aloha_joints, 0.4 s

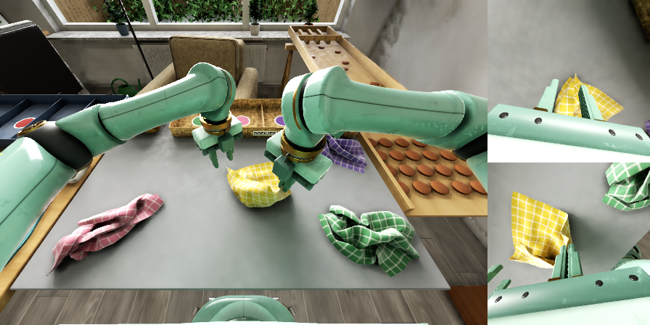R joints 101 32 -79 126 134 -123 5, 410 -97 876, 0 0 -100, -75 -66 0, 2. L joints 93 21 -75 99 125 -128 -23, 514 60 843, 0 0 -100, 58 -81 0, 37. Torso joints 181. Base. Head 0 52. Camera 216 0 1206, 62 0 -78, 0 -100 0
[1.622, 0.364, -1.300, 1.731, 2.183, -2.238, -0.402, 0.34, 1.770, 0.555, -1.384, 2.198, 2.341, -2.146, 0.089, 0.02, 0.181, 0.000, 0.000, 0.000, -0.002, 0.901]

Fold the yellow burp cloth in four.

[1.558, 0.331, -1.336, 1.701, 2.054, -2.162, -0.297, 0.34, 1.770, 0.556, -1.384, 2.198, 2.341, -2.145, 0.090, 0.00, 0.181, 0.000, 0.000, 0.000, -0.003, 0.900]
